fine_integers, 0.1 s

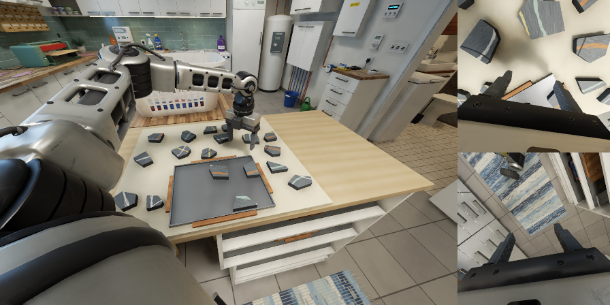R 291 -340 113, 0 0 -100, 87 49 0, 80. L 504 307 70, -1 0 -100, 6 -100 0, 85. Base. Head 38 40. Camera 107 53 412, 60 47 -64, 62 -79 0
29141,-33955,11264,15855,27109,62,8000,50424,30674,6950,31360,889,-171,8502,0,0,0,6677,6985

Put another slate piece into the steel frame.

29142,-33965,11254,15859,27116,66,8000,56165,31131,6450,30487,7530,-45,8502,-1,1,0,6666,6984
